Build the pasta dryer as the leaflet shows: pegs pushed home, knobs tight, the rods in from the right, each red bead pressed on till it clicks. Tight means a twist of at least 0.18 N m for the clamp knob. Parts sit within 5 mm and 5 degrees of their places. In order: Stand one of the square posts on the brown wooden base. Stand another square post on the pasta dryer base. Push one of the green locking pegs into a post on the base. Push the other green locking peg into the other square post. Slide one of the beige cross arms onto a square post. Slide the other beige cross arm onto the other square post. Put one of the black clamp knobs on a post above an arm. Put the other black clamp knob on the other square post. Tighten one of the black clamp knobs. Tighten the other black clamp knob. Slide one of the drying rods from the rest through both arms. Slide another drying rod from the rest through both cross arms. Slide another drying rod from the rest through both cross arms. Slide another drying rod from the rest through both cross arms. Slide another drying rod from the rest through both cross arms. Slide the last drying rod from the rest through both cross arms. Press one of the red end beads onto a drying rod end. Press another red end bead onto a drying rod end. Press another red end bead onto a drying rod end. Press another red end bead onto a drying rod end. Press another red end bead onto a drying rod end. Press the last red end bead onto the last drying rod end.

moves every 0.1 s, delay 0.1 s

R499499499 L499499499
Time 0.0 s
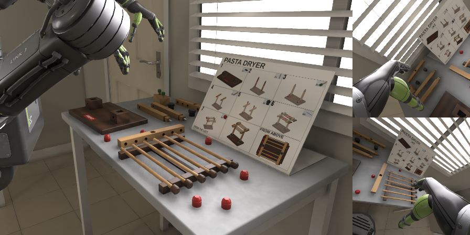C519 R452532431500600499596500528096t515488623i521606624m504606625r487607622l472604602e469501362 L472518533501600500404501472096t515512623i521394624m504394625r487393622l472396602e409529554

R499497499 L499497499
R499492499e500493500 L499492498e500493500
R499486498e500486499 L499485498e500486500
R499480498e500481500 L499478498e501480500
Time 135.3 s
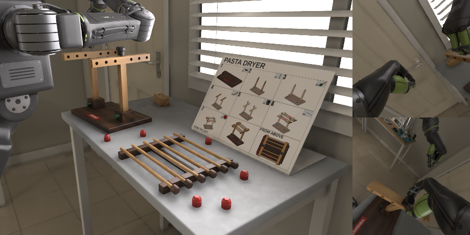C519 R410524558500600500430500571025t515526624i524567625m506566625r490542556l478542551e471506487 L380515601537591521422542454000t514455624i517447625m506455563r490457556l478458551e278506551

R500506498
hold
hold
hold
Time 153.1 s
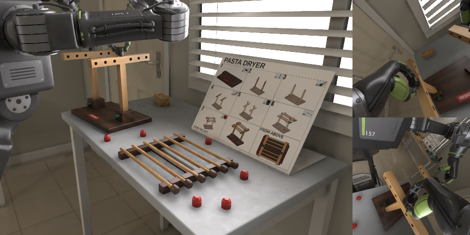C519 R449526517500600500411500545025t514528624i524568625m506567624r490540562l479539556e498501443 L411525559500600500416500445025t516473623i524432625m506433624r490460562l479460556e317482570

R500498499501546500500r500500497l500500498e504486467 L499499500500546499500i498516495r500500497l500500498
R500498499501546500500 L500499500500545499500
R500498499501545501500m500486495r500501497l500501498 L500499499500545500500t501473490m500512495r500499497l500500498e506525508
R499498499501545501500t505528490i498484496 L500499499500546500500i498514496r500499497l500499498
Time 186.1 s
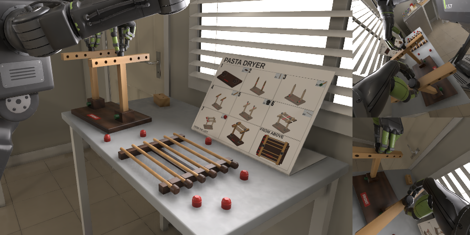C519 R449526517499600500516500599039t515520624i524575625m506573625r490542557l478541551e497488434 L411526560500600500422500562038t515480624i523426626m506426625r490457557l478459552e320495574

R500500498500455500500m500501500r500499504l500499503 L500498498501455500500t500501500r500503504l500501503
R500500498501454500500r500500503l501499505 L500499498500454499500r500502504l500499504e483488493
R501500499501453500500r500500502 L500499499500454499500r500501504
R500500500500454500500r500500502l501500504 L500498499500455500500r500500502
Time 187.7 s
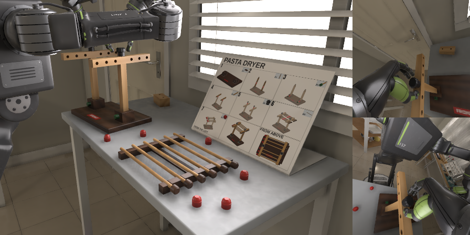C519 R449526517499600500403500477042t515518624i523575625m506576625r490540566l479539560e492503459 L411525559501600500471500404042t515482624i523424626m506425625r490459566l479460559e334474568

R500500499500501500500t500512500i500488500m500489500 L500499499500501500500t500488500i500512499m501511500
R499500499500502500500t500508500i500492500m500492500 L499500499t500497500i500503500m500502500
Rt501508499i500496499m500497499r500500499l500500499 L499500499500501500500t501492498i500503499m500502499r500500499l500500499
R499499499500503500500t502519494i499492497m500494497r500500497l500500498 L499499498500504500500t502481494i499508498m499506497r500500497l500500497
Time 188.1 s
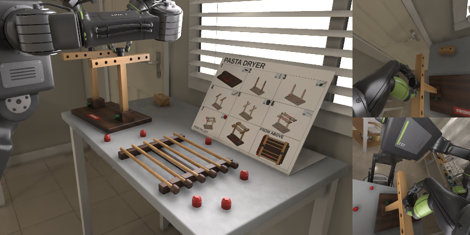C519 R449527517499600500402499479028t515524625i524568626m506567625r490540566l479539560e492503459 L411526559500600500470500405030t515476624i524431625m506431625r490459566l479460559e334474568

R500500499500518500500t503530489i498486495m499489495l501500497e506497485 L500499499500519500500t503471490i498515496m499513495
R500499499500535500500t503529489i498484495m499487495r500500497 L500499499500535500500i498516495m499513495r500500497l501500498
R500499498500544500500t504529489i498482494m499485494r500500497l501501497 L498498499500543500500t502472490i498517495m500513495r500500497l501499498e462522504
R499499498500546500500r500500497 L498499499500545499500l501499498
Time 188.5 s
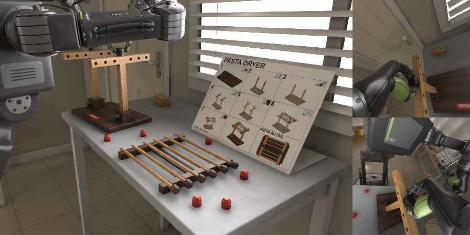C519 R449527517500600500401500513025t513528623i524568625m506568624r490540562l479539557e496502448 L411526559500600500438500421025t515472623i524432625m505433624r490460563l479460556e322480570

R500499499500547500500t506529489i497483495r500500497l500500498 L499499499500546499500r500500497l500500498
R500498499501546500500t506529489m500486495r500501497l500500498 L500499500500546499500r500500497l500500498
R500498499501546500500t506525491i497485496m500488496l500500498e502484471 L500499500500546499500
R499498499501546500500t505520494i498488497m500491497r500501498l500501498 L499499500500546499500m500512496r500499497l500500498
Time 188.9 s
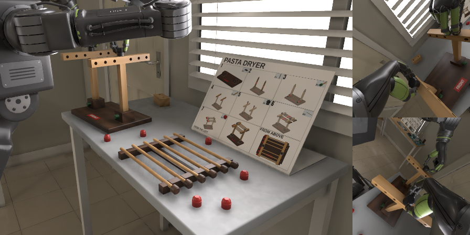C519 R449527517500600500432500574024t513528624i524567625m506567624r490540559l479540553e498497434 L411526559500600500402500478025t515472624i524432625m506433624r491460559l479460553e313490571

R499498499500546500500t505522493i498487496l500501498 L499499499500546499500
R499498499500546501500t505524492i498486496m500489496r500501499 L500499499500546500500e517510507
R499498500501546501500l500501499 L500499499500546500500r499499499l500499499
R499497500501544500500r499501499 L500499499500543499500
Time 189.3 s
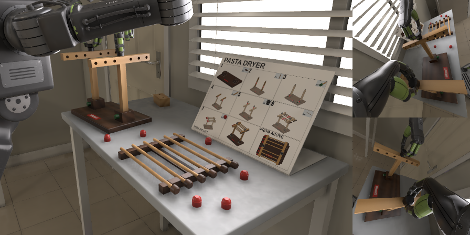C519 R449527517499600500494500600025t514527624i524568625m506567625r490541557l478541551e497488433 L411526559500600500411500545025t515473624i524432625m506433624r491459557l479460552e319495573

R499497499500528500500t504523492m500490496r499501499 L499499499500527499500
R499497499500510500500e497492505 L499499499r500499499
Rt504520494i498488497m500491497r500501499 Lt501479494i498512497m500509497l500499499e503498500
Rt504516496i498490497m499493498 L499499498500500500500t501482494i498511497m500508497r500499499
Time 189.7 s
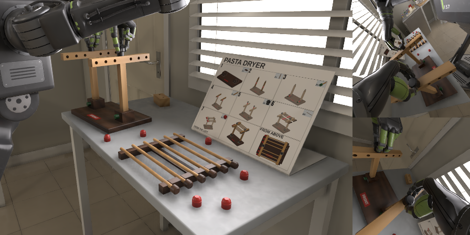C519 R449527517500600500528500596025t515527624i524568625m507567625r490542556l478541551e495484436 L411526560501600500430500571025t515473624i524432625m506433624r490458556l478459551e324496574

L500499498
L500499499t501482495
Rm500494498 Lt501481494i499512497
hold
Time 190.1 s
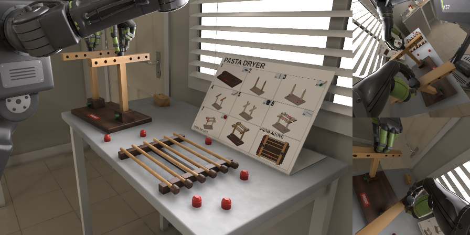C519 R449527517500600500527500596025t515526624i524567625m506566625r490543556l478541551e495484436 L411526559501600500430501571025t515473624i523432625m506433624r490457555l478458550e324496574

R499498498t503518494i498489497
Rt503519494
R499498499m500493497
R499498499t503520494i498488497
Rm500492497
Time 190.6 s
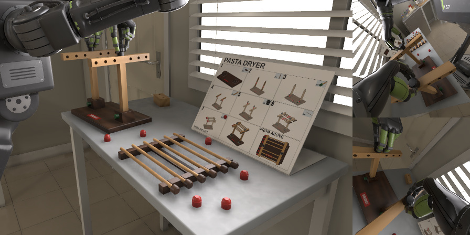C519 R449527517500600500527500596025t515527624i524568625m506567625r490543556l478541551e495484436 L411526559501600500430501571025t515473624i524432625m506433624r490457555l478458550e324496574

hold
Rt502510498i499494499m500496499 Lt500490498i499506499m500504499
R499497499500499500500t501500500i500500499m500499500 L499498499500499500500t500499500i500501500m500501500
Rt500498500i500502500m500502500 Lt500502500i500498500m500498500
Rt500496500i500504500m500504500 Lt500504500i500496500m500496500
R500499499500490500500t500494500i500507500m500508500r500499502l500499501 L500499498501490500500t500506500i500493500m500493500r500501502l500501501
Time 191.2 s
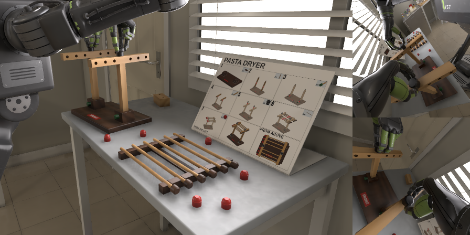C519 R448526517499600500527500596031t515524624i524570626m506569625r490543556l478541551e495484436 L411526559501600500429501571031t515476624i524430625m506431625r490457555l478458550e324496574

R500500498500472500500t500494500r500497503l501497503 L500499498501472501500t500506500m500494500r500502506l501503503
R500500497500459500500i500503500r500498506l501498505 L499499498500460500500r500501504l500502504e475489492
R500500498500455500500t500499500r500499504 L499498498500455500500i499500500r500503504l501501506
R500500499500454500500l500500502 L500498499500454500500r500501505l501501505
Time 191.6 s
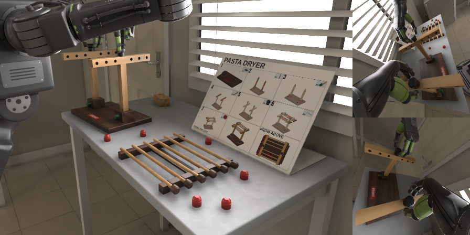C519 R448526517500600500474500597042t515518624i524576625m506575625r490540561l479539555e498492431 L411526559500600500403500525042t515482624i524424625m506425625r490459561l478460555e314492571

R500500499500454500500r500500502l500501503 L500499499500454500500m500500501
R500500500501454500500e501516518 L500499499500455499500r500499503l500500502
R500500500501453500500r500500502l500500502 L500499499500455499500
R500499499500453500500r500500502l500500501 L500499499500454500500r500500501l500500501
